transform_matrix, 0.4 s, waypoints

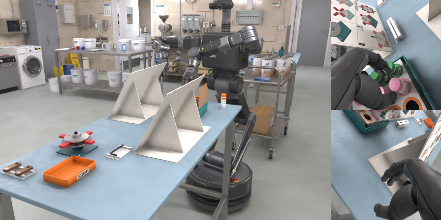R 359 -233 991, 0 0 -100, 78 63 0, 45, tips 15 17 124, 24 78 125, 6 77 125, -10 40 66, -22 39 60. L 539 77 990, 0 0 -100, -95 -32 0, 36, tips 15 -21 124, 24 -72 125, 6 -72 125, -10 -40 65, -21 -39 59. Base. Camera 1825 1023 1380, -72 -62 -30, -65 76 -1
right matrix: -0.626 0.780 0.000 0.359 0.780 0.626 0.004 -0.233 0.003 0.003 -1.000 0.991; gripper: 0.045; thumb: 0.015 0.017 0.124; index: 0.024 0.078 0.125; middle: 0.006 0.077 0.125; ring: -0.010 0.040 0.066; little: -0.022 0.039 0.060
left matrix: 0.317 -0.948 0.000 0.539 -0.948 -0.317 0.000 0.077 0.000 0.000 -1.000 0.990; gripper: 0.036; thumb: 0.015 -0.021 0.124; index: 0.024 -0.072 0.125; middle: 0.006 -0.072 0.125; ring: -0.010 -0.040 0.065; little: -0.021 -0.039 0.059
base: 0.000 0.000 0.000

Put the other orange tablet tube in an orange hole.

right matrix: -0.626 0.780 0.001 0.359 0.780 0.626 0.004 -0.233 0.003 0.003 -1.000 0.991; gripper: 0.046; middle: 0.006 0.078 0.125; little: -0.021 0.039 0.060
left matrix: 0.382 -0.924 0.002 0.498 -0.924 -0.382 0.001 0.089 0.000 -0.002 -1.000 1.054; gripper: 0.045; thumb: 0.015 -0.016 0.124; index: 0.024 -0.077 0.125; middle: 0.006 -0.077 0.125
